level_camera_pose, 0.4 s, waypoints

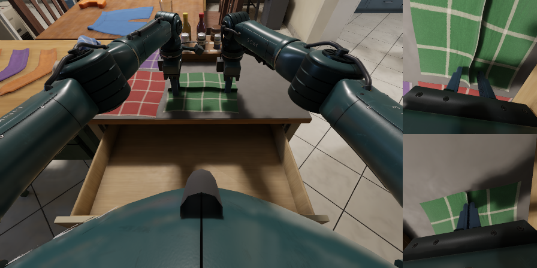R 94 418 533, 0 100 0, -3 0 -100, 2. L -91 419 537, 0 100 0, -2 0 -100, 35. Base. Head 0 52. Camera 1182, 0 79 62, 100 0 0
R523605383500600500497500400002 L477605384500600500498500400035 B500500500 E500500

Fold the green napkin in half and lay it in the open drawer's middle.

R523605383500600500497500400005 L477606384500600500498500400030
